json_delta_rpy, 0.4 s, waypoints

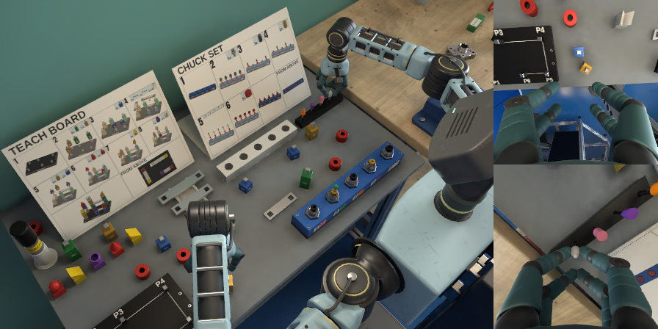R 602 -316 63, 0 0 -100, 62 79 0, 7, tips 18 -12 131, 19 11 131, -19 8 129, -19 -4 129. L 308 361 190, -1 0 -100, -6 -100 0, 44, tips 19 30 131, 19 -30 131, -19 -29 131, -19 30 131. Base. Camera -25 554 1119, 44 -37 -82, -64 -77 0

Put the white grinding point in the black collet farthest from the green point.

{"right": {"position": {"x": -16.6, "y": 2.3, "z": 61.4}, "grip": 0.00, "thumb": {"thumb_x": 0.0, "thumb_y": 9.1, "thumb_z": -3.7}, "index": {"index_x": 0.0, "index_y": -14.3, "index_z": -6.9}, "middle": {"middle_x": 0.0, "middle_y": -9.7, "middle_z": -5.2}, "ring": {"ring_x": 0.0, "ring_y": 9.3, "ring_z": -5.0}}, "left": {"position": {"x": -0.1, "y": 0.0, "z": 0.0}, "thumb": {"thumb_x": 0.0, "thumb_y": 0.8, "thumb_z": 0.0}, "index": {"index_x": 0.0, "index_y": -0.3, "index_z": -0.1}, "middle": {"middle_x": 0.0, "middle_y": -0.3, "middle_z": 0.0}, "ring": {"ring_x": 0.0, "ring_y": -0.1, "ring_z": 0.2}}, "base": {"forward": 0.0, "left": 0.2, "turn_left": 0.0}}
